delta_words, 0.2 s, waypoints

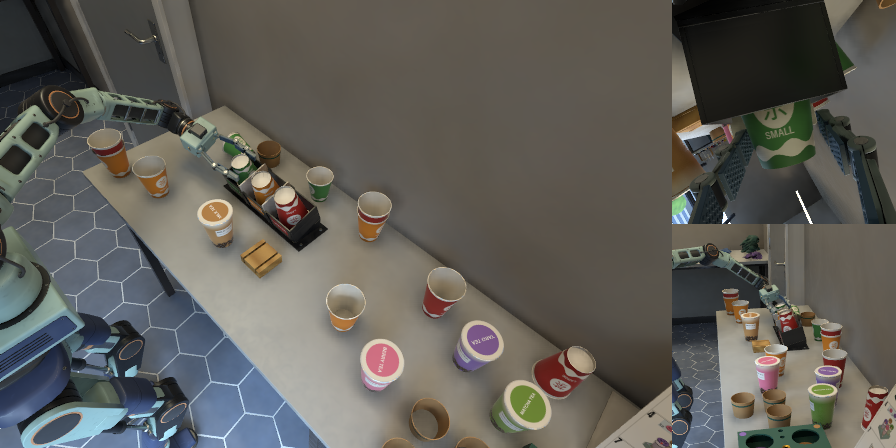R -231 796 857, 85 26 -46, 52 -25 82, 72. Base. Camera 915, 5 78 63, 100 -6 0

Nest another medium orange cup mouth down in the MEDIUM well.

R left 10 up 17 B500500500
